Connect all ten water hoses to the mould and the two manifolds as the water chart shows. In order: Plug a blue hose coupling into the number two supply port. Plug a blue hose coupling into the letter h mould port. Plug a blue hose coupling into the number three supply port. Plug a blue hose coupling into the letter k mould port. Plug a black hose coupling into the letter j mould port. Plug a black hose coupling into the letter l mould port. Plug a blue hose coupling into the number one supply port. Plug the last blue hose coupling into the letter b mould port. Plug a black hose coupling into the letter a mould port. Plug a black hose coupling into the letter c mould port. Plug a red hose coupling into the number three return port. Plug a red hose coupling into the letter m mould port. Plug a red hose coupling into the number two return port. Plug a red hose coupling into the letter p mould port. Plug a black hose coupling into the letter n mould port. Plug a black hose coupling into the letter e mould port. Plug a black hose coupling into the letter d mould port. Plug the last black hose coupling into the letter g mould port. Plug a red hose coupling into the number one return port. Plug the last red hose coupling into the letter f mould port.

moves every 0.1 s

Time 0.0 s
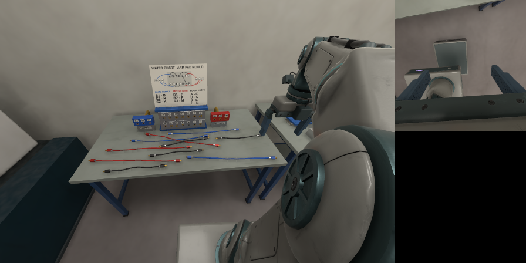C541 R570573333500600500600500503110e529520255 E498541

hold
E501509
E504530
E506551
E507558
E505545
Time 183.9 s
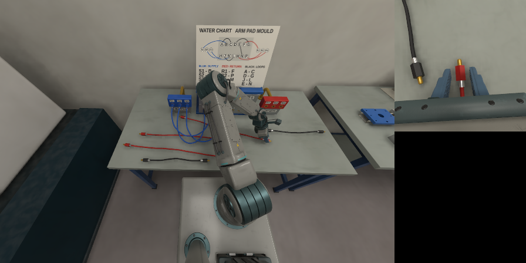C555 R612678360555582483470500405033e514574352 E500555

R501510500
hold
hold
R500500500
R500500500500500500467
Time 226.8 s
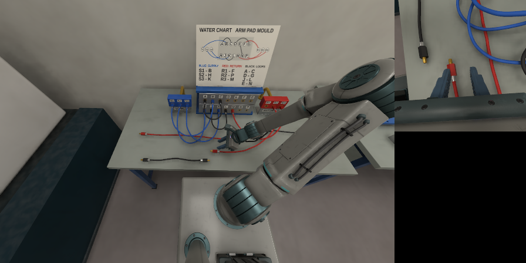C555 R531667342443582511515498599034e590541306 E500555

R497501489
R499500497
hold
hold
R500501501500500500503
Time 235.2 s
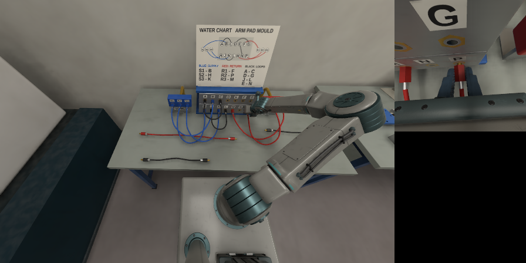C555 R588668411500583556600501498019e608565313 E500555

R502499510
R502499512
R501500511502500499500
hold
hold
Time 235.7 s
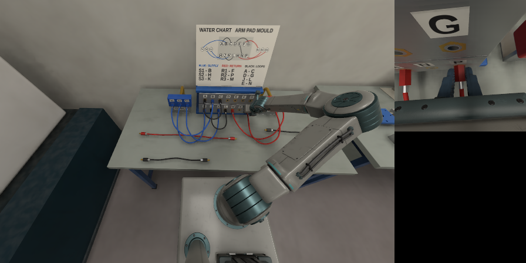C555 R587668413500583556600501498019e607565314 E500555

R501499506
R501499502
R501500499
R501500497
hold
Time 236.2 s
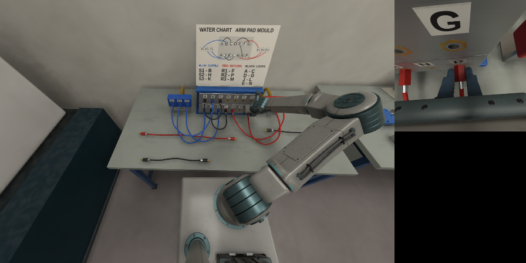C555 R588668411501582558600500498019e608565312 E500555

R501499497
hold
hold
hold
R501500499500501500515
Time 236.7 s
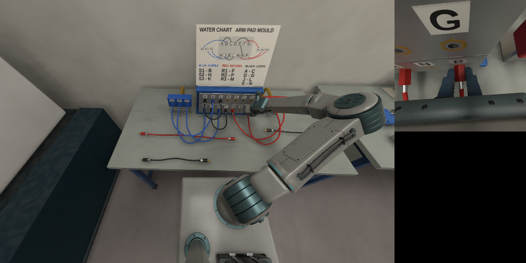C555 R588668411501582558600501498021e608566312 E500555

R502500501500501500511
hold
hold
R499500500
R498500500500499500506
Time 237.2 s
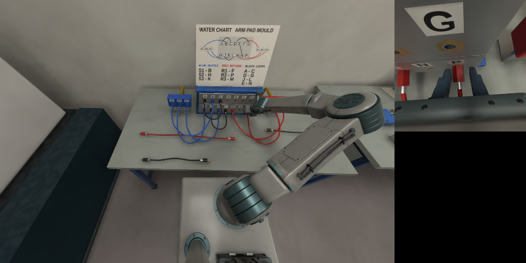C555 R588668412501582558600501497030e608566312 E500555

hold
hold
hold
hold
R500491496500500500504
R501481490e496482488
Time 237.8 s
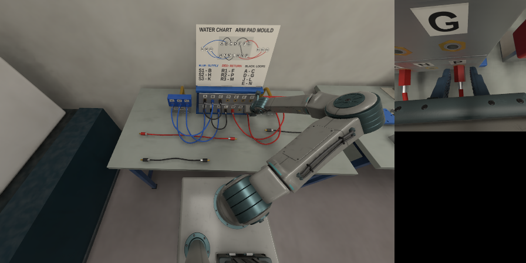C555 R588667411501582558600501498034e607564312 E500555

R500472480500501500500
R498469472e492468473
R490471468500504500500
R483475466499508500500e489472475
R476480467499512500500
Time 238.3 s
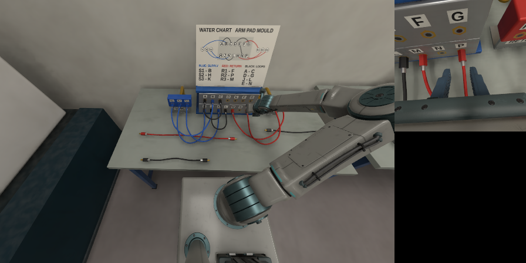C555 R584653397504582558600500492034e603549299 E500555

R472483469500515500500
R469486470500517500500e485482494
R468488471500518500500
R468491472500518500500
R466493472499518500500e476486510
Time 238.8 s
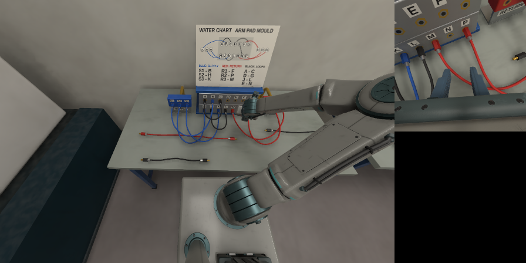C555 R570646383519582555594501466034e594540297 E500555

R466496471499518500500
R467499471499518500500
R469502473500518500500e476496523
R470505475500518500500
R472506477500519500500
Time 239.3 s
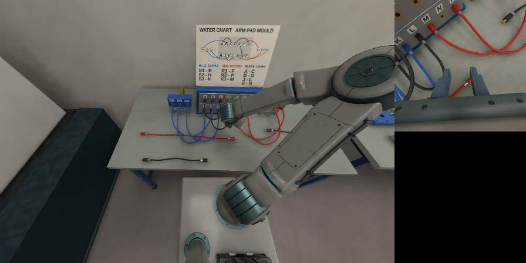C555 R553645369536582545578500437034e582536306 E500555

R474507478499519500500
R474508479499518500500e479509531
R474509479500518500500
R472511479500518500500
R471512478500519500500
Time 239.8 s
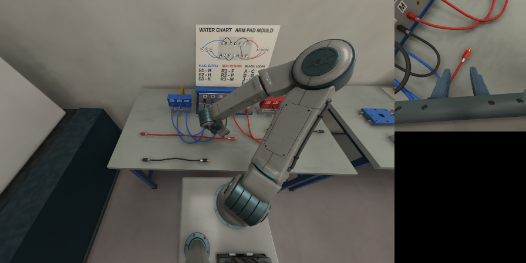C555 R538650356550582529550500413034e569540323 E500555

R470513476499519500500e473517532
R470514474499518500500
R468515471500517500500
R468516468500517500500
R469518467500515501500e468522525
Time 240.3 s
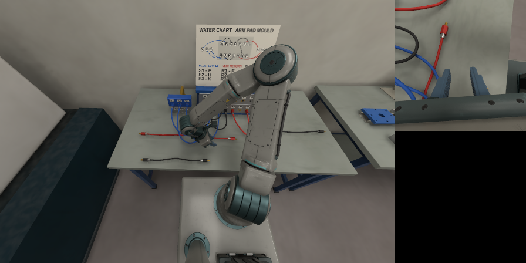C555 R522657342557581512520500402034e552549338 E500555

R472520467500514501500
R475519470500512500500
R479516474500510500500
R484512480499507501500
R490509486499504501500
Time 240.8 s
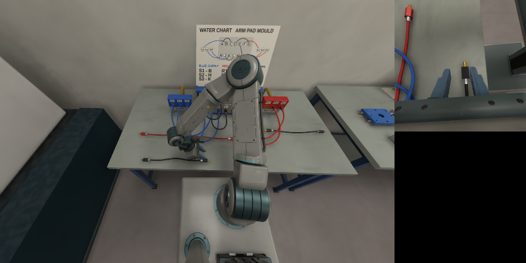C555 R510666327558582500500500400034e537558347 E500555

R495504493500502500500
hold
hold
hold
R502505501e504506503
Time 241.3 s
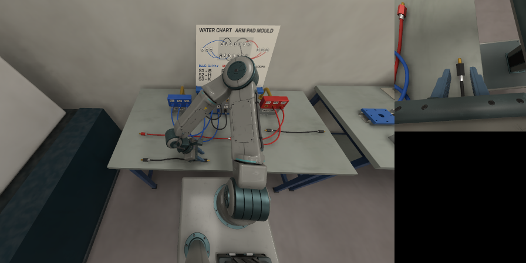C555 R508667326558582499498500400034e535560347 E500555

R505510501
R507515501
R508518501500499501500
R506520500
R505518500
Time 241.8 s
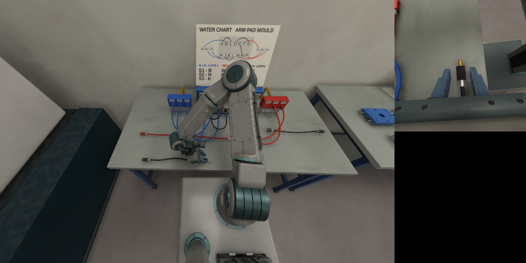C555 R511675326557582499499500400034e536565350 E500555

R502514500500500500500
R501510501
hold
hold
hold
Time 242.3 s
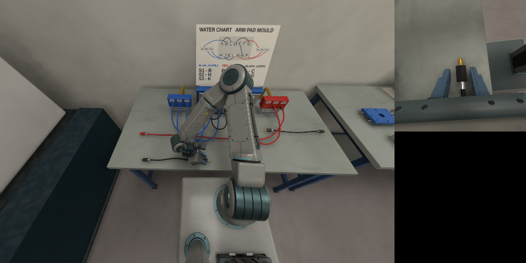C555 R512679326557582499499500400034e535568352 E500555

R500500500500500500466
hold
hold
hold
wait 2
R507495503e510496499
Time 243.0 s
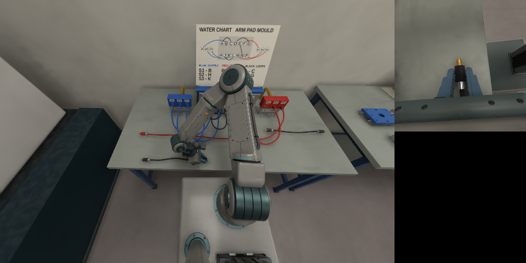C555 R512679326557582499499500400019e535568352 E500555

R515489508
R526483513
R532479517
R537480520e540474480
R539483521500499499500
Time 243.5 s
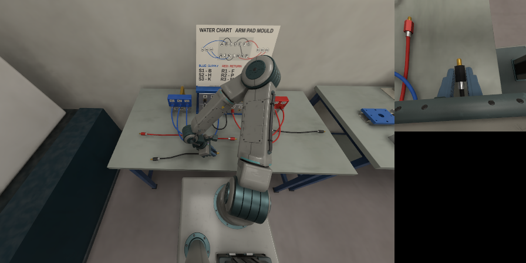C555 R527671335557582499499500400019e550558345 E500555

R540487522500497499500
R539488522500495500500e533482476
R539488524501493500500
R538488526501491500500
R535487530500490500500e525485475
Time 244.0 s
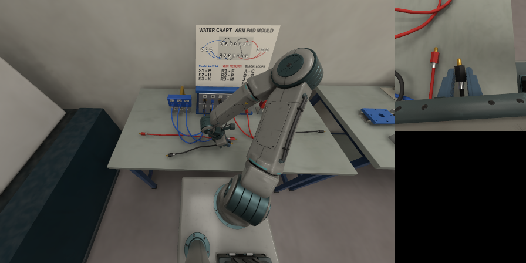C555 R548664347557582506511500401019e567548333 E500555

R532486533500488500500
R531485535500485500500
R529486536501483500500
R524488536501482500500e515492480
R520491534500481500500
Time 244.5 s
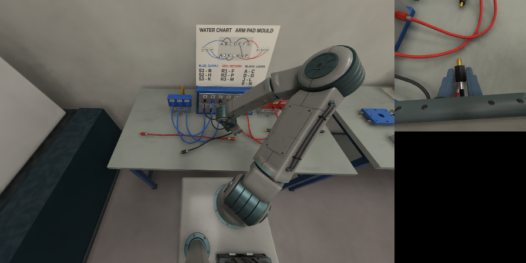C555 R562657365553582522538500408019e576542320 E500555

R516494532500481500500
R513497529501482500500
R510500526501482500500e513503493
R510502523500481500500
R509502521500481500500
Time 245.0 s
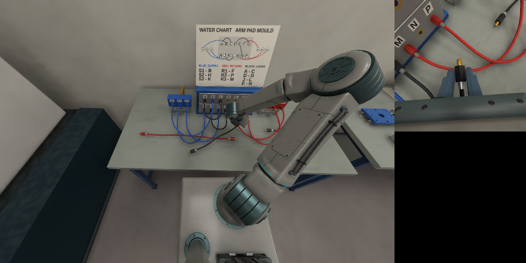C555 R569657379543582538567500426019e583542316 E500555

R508501521501482500500
R508502520500482500500
R507504519500481500500e515507493
R507504518500481500500
R505505518500482501500
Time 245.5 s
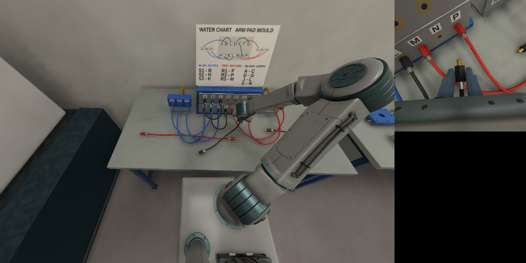C555 R572658389530582549586500449019e589544312 E500555

R504506518500482501500
R505508518501482500500
R505512518501481500500e516515502
R503516517500482500500
R502517515500484500500
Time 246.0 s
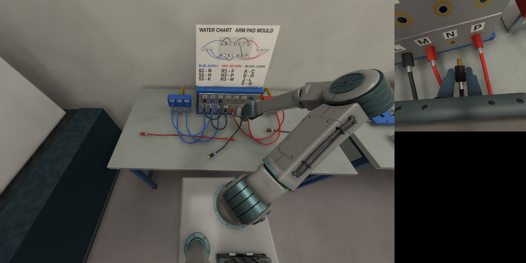C555 R574665399510582557598500483019e595551313 E500555

R501516512500486500500
R501513509500489500500e509514504
R500509506500492500500
R500504504
hold
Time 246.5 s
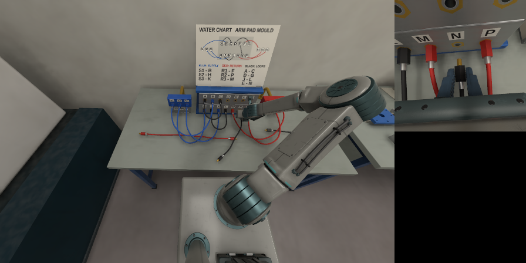C555 R575670402502582558600500497019e599556315 E500555

hold
hold
hold
R500500500500499500500
R500499501
R500498502
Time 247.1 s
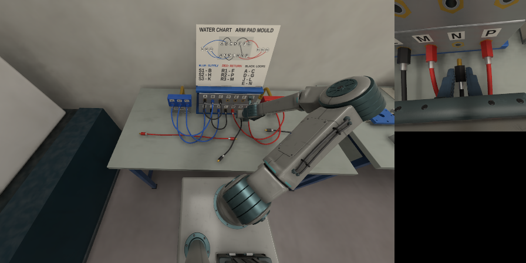C555 R575670403501582558600500498019e599556315 E500555

R500496504
R500496505500500501500
R501496505
R501497505
R500499505
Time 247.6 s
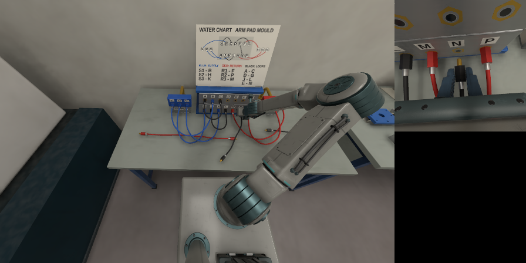C555 R575668405500582558600501498019e596555317 E500555

R500500506
R500500506
R501499505
R501500504
R501500504
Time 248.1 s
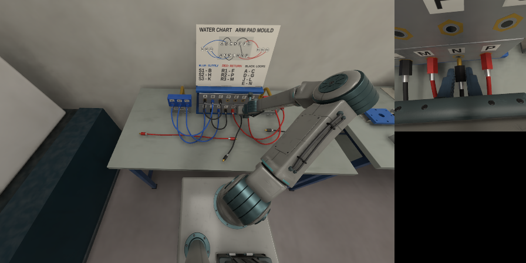C555 R575668408500582558600501498019e595554319 E500555

R500500504
R500499503
R500500503
R500500504
R501500505
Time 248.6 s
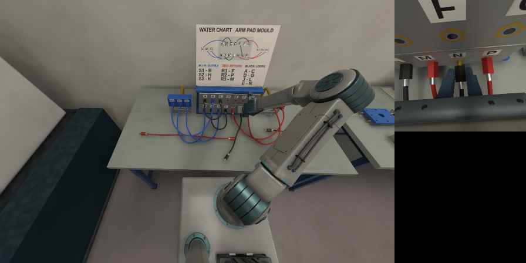C555 R575668410500582558600501498019e593554320 E500555

R501500505
R501499506
R501499507
R500499507e498501504
R500499508
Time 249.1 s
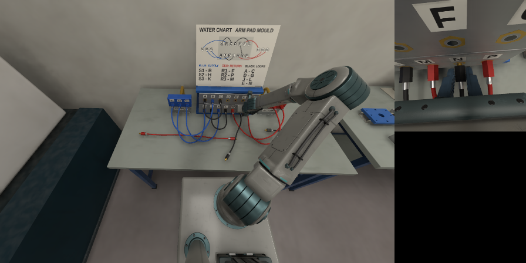C555 R575668411500582557600501498019e591554322 E500555

R500499509
R501499511
R500500512
R500500510
hold
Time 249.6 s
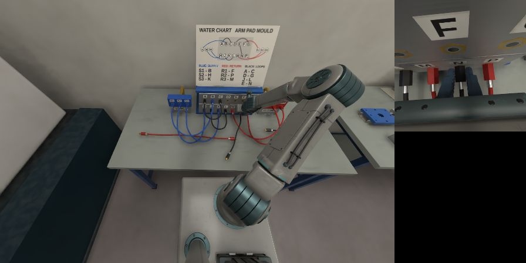C555 R575668413500583556600501498019e589554324 E500555

hold
R500499505
R501499502
R501499499
R500500497
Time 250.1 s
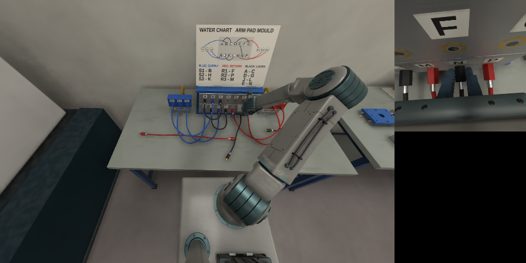C555 R575668412501582557600501498019e590554322 E500555

R501500497
hold
hold
R501499497
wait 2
R501500498499500500515
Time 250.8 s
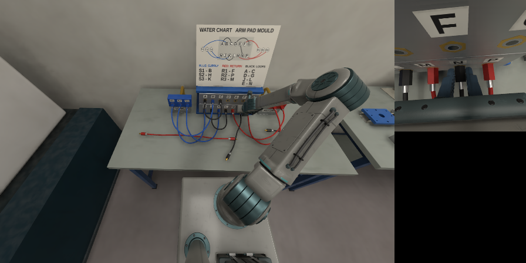C555 R575668412500582558600501498019e592555321 E500555

R501500500499500500511e499500501
hold
R500500501
R499500501
R498500501
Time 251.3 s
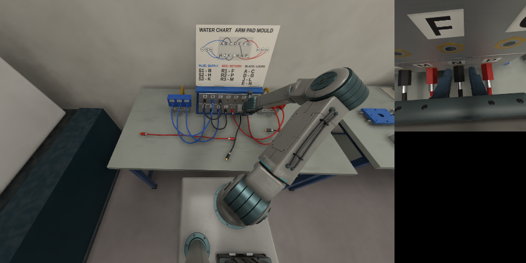C555 R575668412500582557600501498030e592555322 E500555

R499500500
hold
hold
hold
R500492495500500500504
R500483489
